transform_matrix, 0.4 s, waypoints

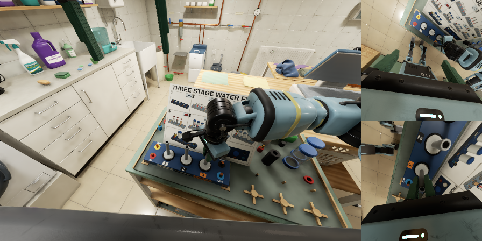R 385 -85 975, 0 0 -100, 92 40 0, 14. L 381 103 1335, -4 -8 -100, 12 -99 7, 110. Base. Head 3 45. Camera 151 4 1394, 71 4 -71, 5 -100 0
right matrix: -0.397 0.918 -0.001 0.385 0.918 0.397 0.003 -0.085 0.003 0.000 -1.000 0.975; gripper: 0.014
left matrix: 0.992 0.117 -0.045 0.381 0.113 -0.990 -0.080 0.103 -0.054 0.074 -0.996 1.335; gripper: 0.110
base: 0.000 0.000 0.000
head: 0.052 0.784

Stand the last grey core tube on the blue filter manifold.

right matrix: -0.398 0.917 0.000 0.384 0.917 0.398 0.000 -0.085 0.000 0.000 -1.000 0.970; gripper: 0.009
left matrix: 0.992 0.117 -0.045 0.380 0.113 -0.990 -0.080 0.103 -0.054 0.074 -0.996 1.335
base: 0.000 0.000 -0.001
